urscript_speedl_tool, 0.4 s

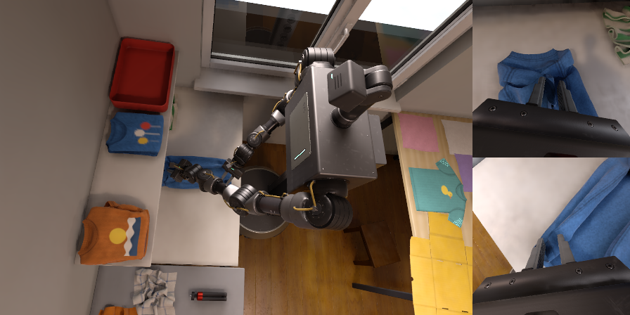R 140 1409 362, -41 73 -54, -80 0 60, 26. L -142 1391 420, -59 74 33, 49 0 87, 25. Base. Camera 1434, 13 93 33, 99 -14 0

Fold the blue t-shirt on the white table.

speedl(in_tool([0.014, 0.000, -0.022, 0.00, 0.00, 0.00]), a=5) # right
rq_move(195) # right
speedl(in_tool([0.013, -0.002, -0.019, 0.00, 0.01, 0.00]), a=5) # left
rq_move(194) # left
set_base([0.000, 0.000, 0.000])
